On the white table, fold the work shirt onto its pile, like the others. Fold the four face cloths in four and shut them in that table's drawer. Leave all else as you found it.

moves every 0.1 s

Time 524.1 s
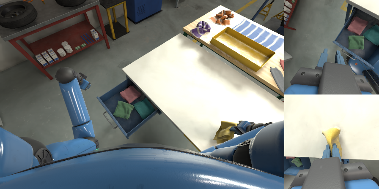C562 R624684293500596526569519430010e555653246 L414667354494592539586525455027e439651264 E500562

R477498534
R476498532502500500500
R475498531
R473498530
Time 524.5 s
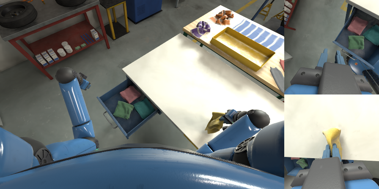C562 R613684307501596528569520430010e552653245 L414667354494592539586525455027e439651264 E500562

R471499529500500501500
R470499528500501502500
R469498526500501502500
R467498525499500502500
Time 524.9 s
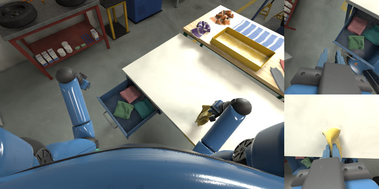C562 R599683319500596526567520429010e552653245 L414667354494592539586525455027e439651264 E500562

R465499524
R465499523500500502500
R465499522500500502500
R465499521499500502500
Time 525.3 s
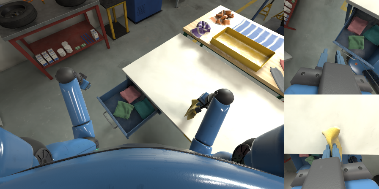C562 R584683329498597525567520429010e553653246 L414667354494592539586525455027e439651264 E500562

R465499520499500502500
R466499519
R466499518500500501500
R465499517
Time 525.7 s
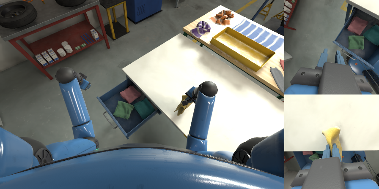C562 R568683337497597524567520428010e554653249 L414667354494592539586525455027e439651264 E500562

R464499515499501501500
R463498513
R462498512
R461499510499500501500
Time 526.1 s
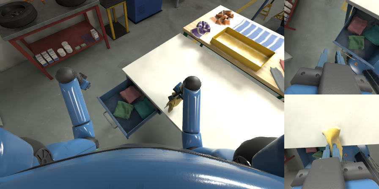C562 R551682343497597523566519427010e553653254 L414667354494592539586525455027e439651264 E500562

R460499509
R460499508499501500500
R459498507
R458499506
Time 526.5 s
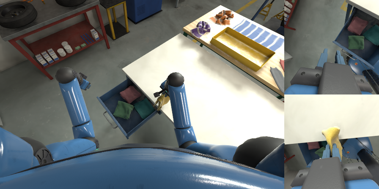C562 R533682346498598521565517426010e550652260 L414667354494592539586525455027e439651264 E500562

R459499506499501501500
R459499505
R459498504
R459498504500500500500
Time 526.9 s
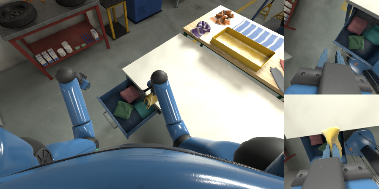C562 R514682348498598520565517426010e545650266 L414667354494592539586525455027e439651264 E500562

R460498504499501500500
R461499503
R461499502499500500500
R460498502
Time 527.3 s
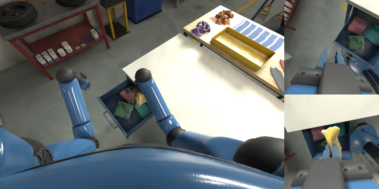C562 R496681350499598518564515425010e537648272 L414667354494592539586525455027e439651264 E500562

R460498501499500500500
R460498500498500500500
R460498499
R460498499499500500500
